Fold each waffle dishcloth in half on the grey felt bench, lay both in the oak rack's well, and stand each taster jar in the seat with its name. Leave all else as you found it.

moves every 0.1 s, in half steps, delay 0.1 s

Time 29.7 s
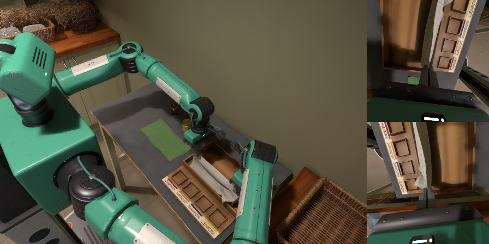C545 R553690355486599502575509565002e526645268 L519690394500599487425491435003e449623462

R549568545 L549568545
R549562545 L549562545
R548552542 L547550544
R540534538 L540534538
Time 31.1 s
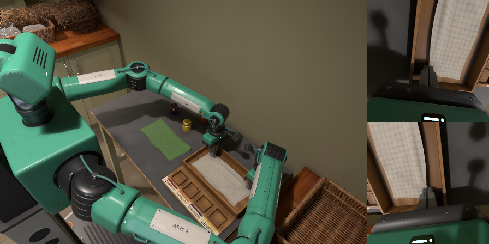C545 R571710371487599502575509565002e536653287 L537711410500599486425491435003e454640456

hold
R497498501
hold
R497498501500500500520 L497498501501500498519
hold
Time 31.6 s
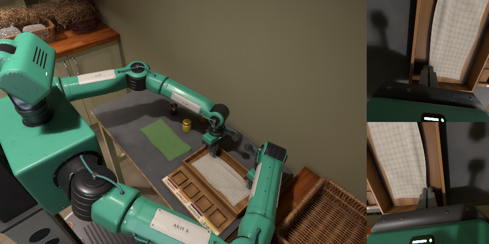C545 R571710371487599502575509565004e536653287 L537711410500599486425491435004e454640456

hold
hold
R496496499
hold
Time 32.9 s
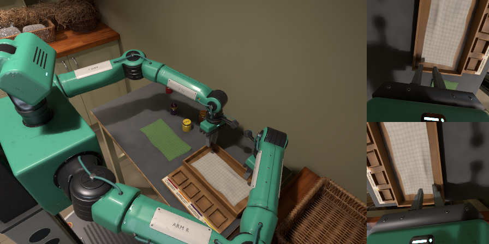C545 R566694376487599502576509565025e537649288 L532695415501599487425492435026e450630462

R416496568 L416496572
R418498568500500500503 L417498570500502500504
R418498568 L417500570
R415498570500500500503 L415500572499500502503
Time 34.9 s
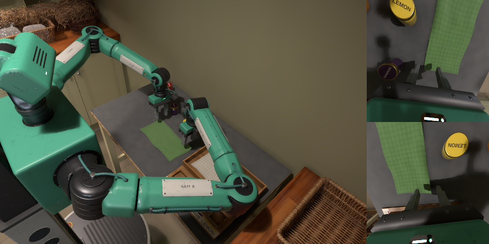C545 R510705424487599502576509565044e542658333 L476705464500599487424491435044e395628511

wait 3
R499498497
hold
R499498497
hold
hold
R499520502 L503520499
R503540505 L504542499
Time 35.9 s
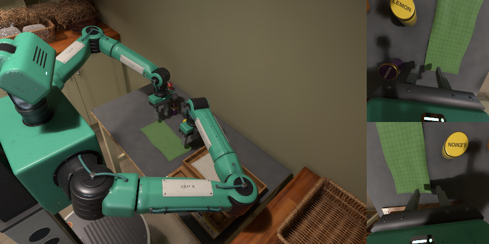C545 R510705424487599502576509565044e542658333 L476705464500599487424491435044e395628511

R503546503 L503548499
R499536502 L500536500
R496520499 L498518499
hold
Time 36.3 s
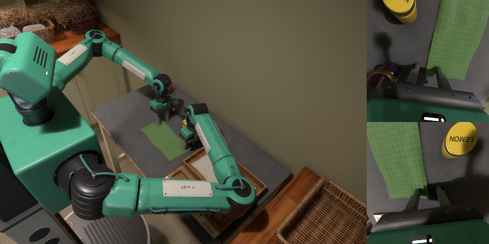C545 R510713425487599502576509565043e541662333 L477714464500599487424491435043e397633511

L498506499
hold
R497506497499500502496 L497506497497500501496
R492504493 L492504493
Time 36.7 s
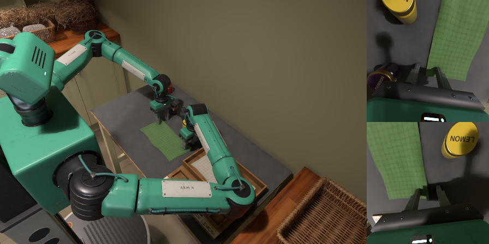C545 R510713425488599503576507565043e541662333 L477714464501599487424492435044e397633511

R485502487499500504493 L485502487497500501493
R478502483 L478502483
R475502480497500501488 L477502480499500502488
R476502482 L479504481
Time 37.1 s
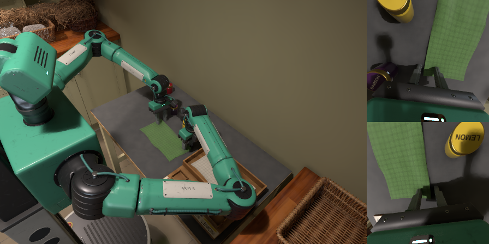C545 R508713423487599503576508565024e541662332 L475714463501599487424492435024e396633511

R483502486499500502490 L481502486497500501490
R488502490 L485502489
R490502491499500502494 L490502491499500502494
R490500491497500501494 L490500491499500502494
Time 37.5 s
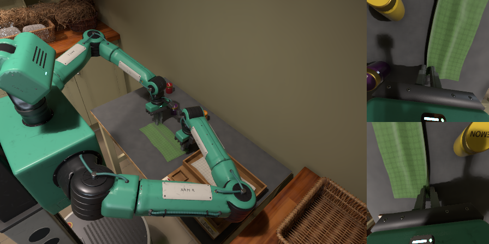C545 R505713421487599503576508565006e541663330 L472714460500599487424492435006e394633512

R490500491 L488500492
hold
R495500496500500500500 L495500496
hold
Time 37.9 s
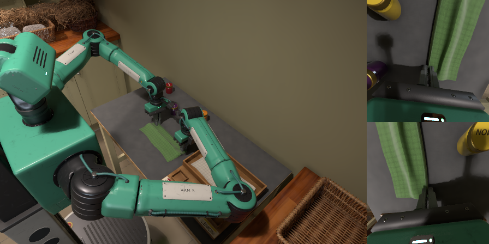C545 R504713419487599502576509565005e541663330 L471714459500599487424491435005e394633512

hold
R492472493 L490472493e496478499
R485442487e506468500 L483442486
R480414483500500500495e508454500 L480414483
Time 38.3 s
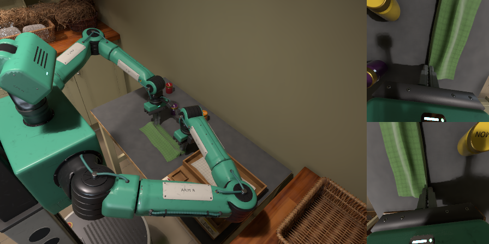C545 R503710419487599502576509565003e541662330 L470710458500599486424491435003e394631511

R477400480e506458502 L476402482500500500495
R477394480e505456504 L475394480
R477396478 L477396478
R487402469 L486402471
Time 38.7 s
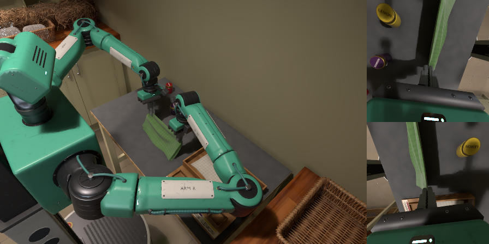C545 R498686414487599503576509565002e543650330 L465686453500599486424491435003e388617511

R501414458 L499412458
R529442440 L527442439
R556472423 L553472424
R571494415 L569492415e596486455
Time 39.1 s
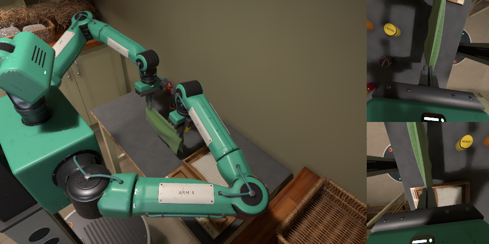C545 R503673402486599503576509565002e543644317 L470673441500599486424491435003e397610505

R573500416 L573500416e598490447
R570500417 L572502418e596496442
R569500419499500497500 L569504419e591500438
R569500419 L568504419
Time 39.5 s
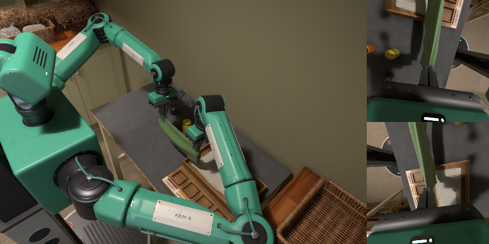C545 R517673386486599503576509565002e541644299 L484673426499599486424491435003e413608496

R572500418 L570502417
R572500418 L572502418501498498500
R569500419 L571502420
R569500421 L569502421
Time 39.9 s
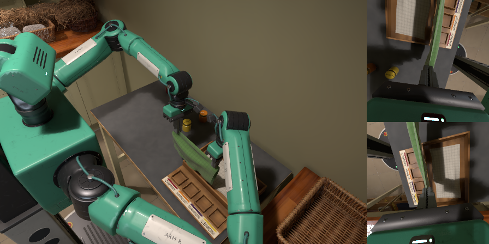C545 R533673368486599503576509565002e533644280 L499674408499599487425491435003e431609481

R568500423 L566504422
R556500436499498497500 L556502436
R540498452 L540502454
R518496476 L519500479
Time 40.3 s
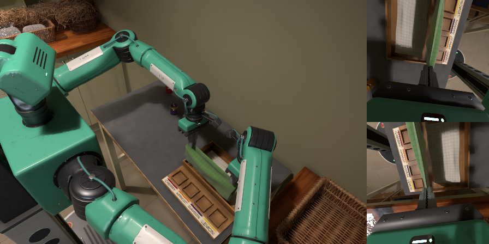C545 R547674353487599502575508565002e526644267 L513674392499599487425491435003e444611464

hold
R497498501
hold
hold
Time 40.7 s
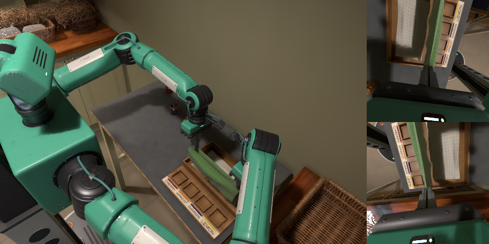C545 R549674351487599502575508565002e525643266 L514674391500599486425491435003e446612461

hold
hold
L497498501
R496508499 L496508501
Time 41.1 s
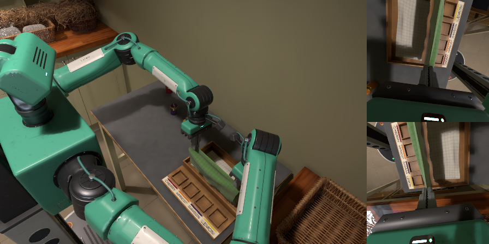C545 R549674351487599502575508565002e525643265 L515674390500599487425491435003e446612461

R493530496 L494530498e505512497
R497550501 L499550502e506522500
R513560512 L512562514
R529564528e517510524 L527566527
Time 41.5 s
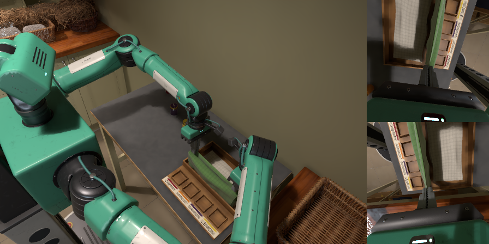C545 R549682351487599502575508565002e524644264 L515682391500599487425491435003e447614461

R540568538e524516537 L540568540
R546566542e528518544 L545566544
R548568542 L547568544
R548560542 L547562544
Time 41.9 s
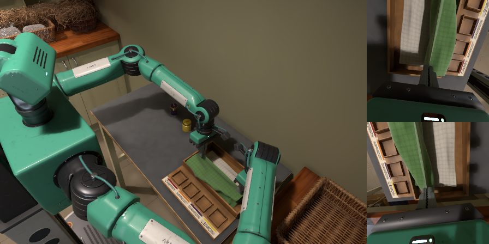C545 R558697360487599502575509565002e529647271 L524697399499599486425491435003e450625461

R547552544 L547554544
R544540541 L545540544
R537524535 L537524537
R526510525 L525510527
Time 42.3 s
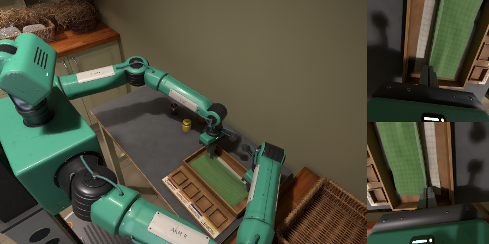C545 R569708369487599502575509565002e534652282 L535708408499599486425491435003e453635457

R511500512
hold
hold
R498498499 L497498501
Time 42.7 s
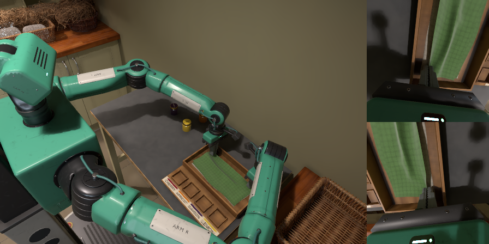C545 R571708371487599502575508565002e536653286 L537709410500599487425491435003e454637456

hold
R498498499499500502520 L497498501500500500520
hold
hold
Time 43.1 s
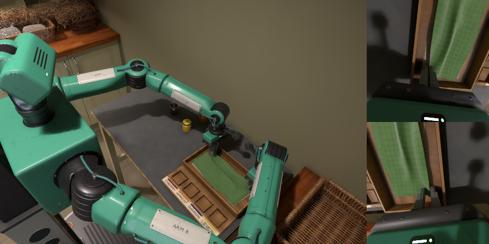C545 R571709371486599502575509565022e536653287 L537709411500599487425491435013e454637456

R497498501501500498500
R497486501 L498486499
R498460499 L498460499
R491436508 L492436506
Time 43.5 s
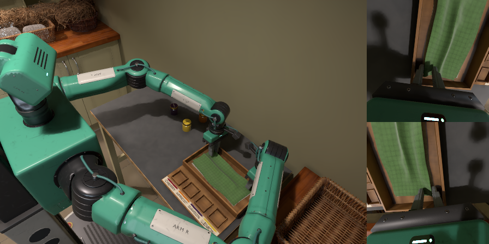C545 R571707371487599502575509565022e536653287 L538707411500599487425491435023e454637456

R480426523500500500505 L478426518499500497500
R463436545502500501506 L463434539
R447464567503500499500 L443460560497500497500
R437488581503500499505 L432482571495500496500e443474589
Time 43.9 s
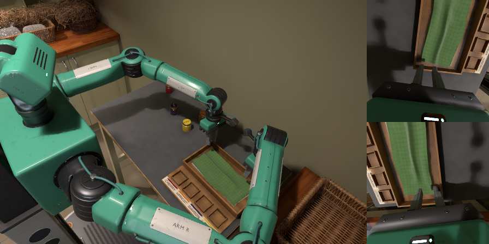C545 R566694377487599503575508565028e537650289 L532694416502599486425492435023e449628463

R433498586503500499500 L428492576495500494500e436484591
R433498586503500499505 L425494577497500495500e431488585
R432500583503500499500 L424494575497500497500
R432498583503500499505 L427494573495500496500
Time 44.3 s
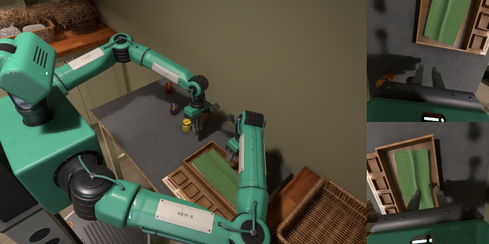C545 R552693396488599505575506565038e541651301 L517692432506598483424493435023e435623483

R432500583503500499500 L428494576495500496500
R433500586503500499504 L428494576497500497500
R433500586504500499500e505504579 L426494575497498497500
R434498584504500499505 L426494575497500495500
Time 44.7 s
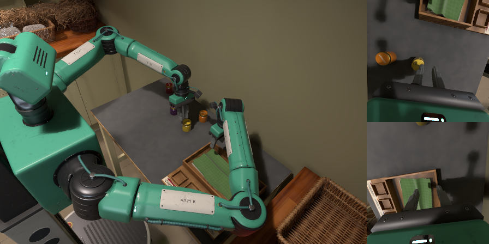C545 R537694417489599507575504565047e543653321 L500691451509598480424494435023e412623502

R432498583503500499500 L426494575497500495500
R434498584503500499505 L429494574497500497500
R434500584503500497500 L428494576497500497500e407506536
R434500584503500497504 L428494576497500497500e404506531
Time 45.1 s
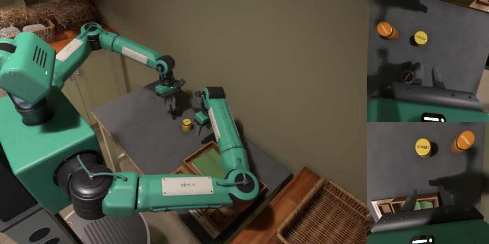C545 R524694433490599508576503565057e542654335 L486690465513597478424495435023e396624510

R434498584504500499500 L427492573495500494500e406514525
R441498574504500499503 L429494572e405516521
R453500556 L429494574497500497500e410512514
R470500537 L429494574497500497500
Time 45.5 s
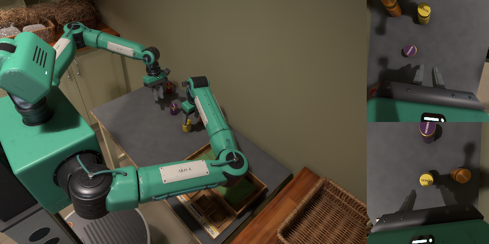C545 R511694450491599510576500566064e538655353 L471689482516596475424496435023e374626516

R487498515 L429492572497500495500
L432494571497500495500
L429494572497498497500
L429494574497498497500e423514492
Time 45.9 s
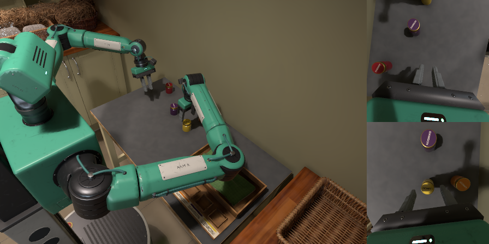C545 R508694454491599510576500565064e536655359 L455688498520594473424497435023e354630517

L431492573497500495500e434508490
L431492573497500495500
L429494574497500497500
L429494572497500497500
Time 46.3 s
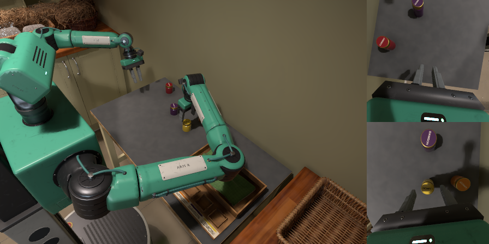C545 R508694454491599510576500566064e536655359 L440687514524593471424499435023e337632514

L431494573497500495500
L432492571497500495500
L430494570497500497500e468502488
L436494564499500497500
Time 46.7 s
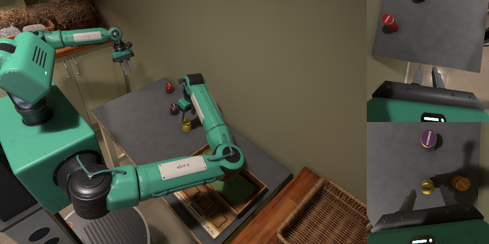C545 R508694454491599510576500566064e537655359 L425686531527591468424499435023e325636511

L451494550499500497500
L469496532
L488496513
hold
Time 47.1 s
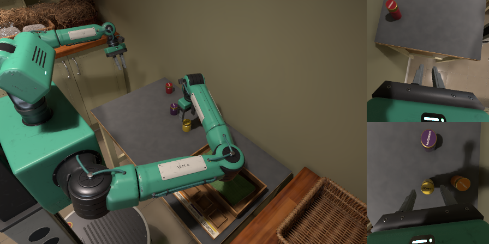C545 R508694454491599510576500566064e537655359 L415686541529590467424500435023e321636509

hold
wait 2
L501496496
hold
hold
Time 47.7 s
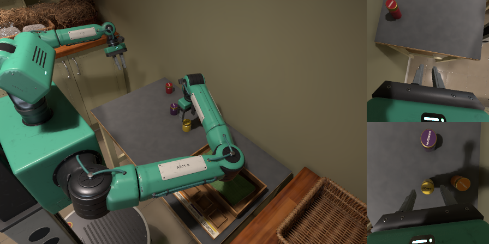C545 R508694454491599510576500566064e537655359 L415685541528590467424500435023e321636509

hold
R497522495500500500503
R496546492500500500494
R498556493
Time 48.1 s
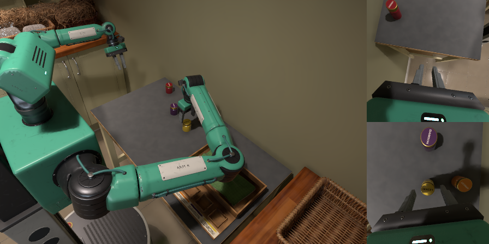C545 R508698453491599510576500566067e536656358 L415685540528590467424500435023e321636509

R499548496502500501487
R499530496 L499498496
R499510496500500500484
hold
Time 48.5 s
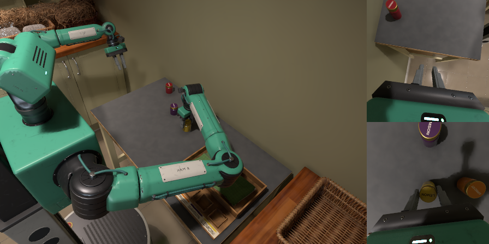C545 R508706453491599511576500566042e536661357 L416685540528590467424500435023e321636509

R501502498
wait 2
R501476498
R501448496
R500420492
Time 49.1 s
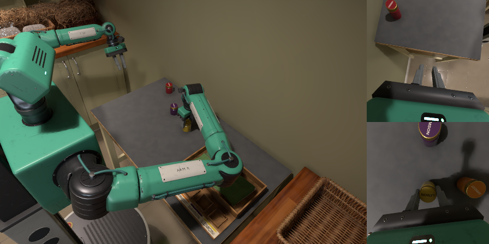C545 R508705453491599510576501565041e536660357 L416685540528590467424500435023e321636509

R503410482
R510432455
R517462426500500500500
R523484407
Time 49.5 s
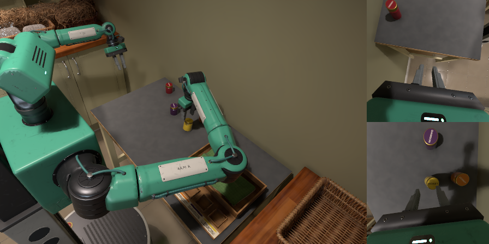C545 R509689449491599510576500566037e538652354 L415685540528590467424500435023e321636509

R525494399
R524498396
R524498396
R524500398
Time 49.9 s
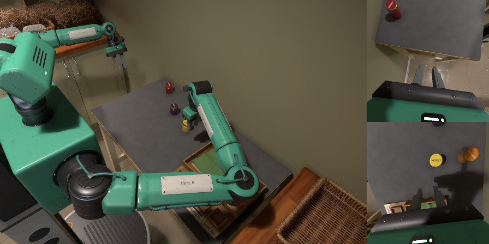C545 R515687425491599511576499566030e543652328 L416685540528590467424500435023e321636509

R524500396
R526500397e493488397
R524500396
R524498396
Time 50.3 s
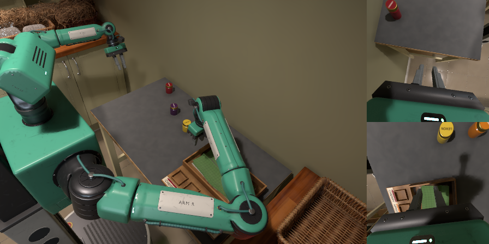C545 R520687406491599511576499566030e542651311 L416685540528590467424500435023e321636509

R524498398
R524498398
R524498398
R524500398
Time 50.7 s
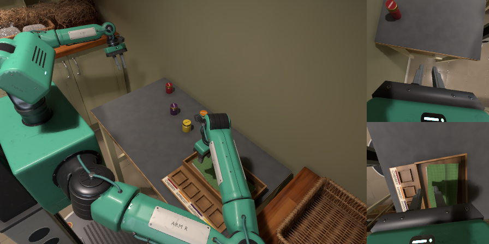C545 R525687384491599511576499566030e536649287 L416685540528590467424500435023e321636509

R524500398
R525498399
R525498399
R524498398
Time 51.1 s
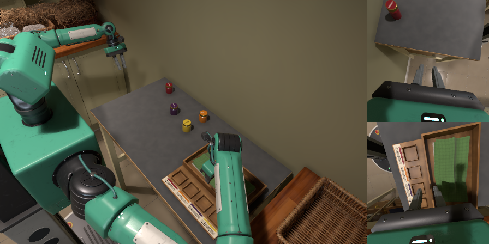C545 R530687363491599511575499566030e525645265 L416685540528590467424500435023e321636509

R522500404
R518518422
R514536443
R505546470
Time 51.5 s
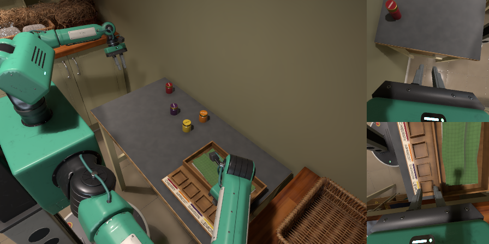C545 R535688343491599511575500566030e510640249 L416685540528590467424500435023e321636509

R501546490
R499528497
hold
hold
